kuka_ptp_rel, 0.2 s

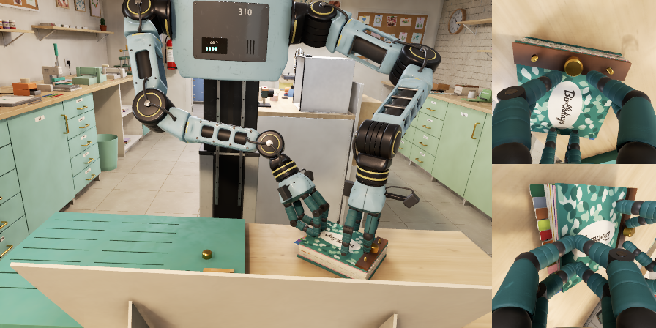R joints 32 -6 -83 73 9 -49 35, 378 223 50, 39 51 -77, 47 61 64, 0, tips 18 -4 129, 19 5 131, -19 6 132, -19 -3 130. L joints 54 59 -83 95 -111 68 10, 441 300 62, 0 -1 -100, 87 -49 0, 26, tips 19 21 131, 19 -21 132, -19 -56 131, -19 56 131. Torso joints 833. Base. Camera 1062 39 441, -94 2 -33, 0 100 4

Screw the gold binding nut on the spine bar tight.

R: PTP_REL {A1 0.13, A2 0.48, A3 0.16, A4 1.78, A5 0.08, A6 -1.29, A7 0.06}
R: GRIP(0.2)
L: PTP_REL {A1 0.02, A2 0.11, A3 0.04, A4 -0.04, A5 0.03, A6 -0.01, A7 -0.15}
L: GRIP(26.1)
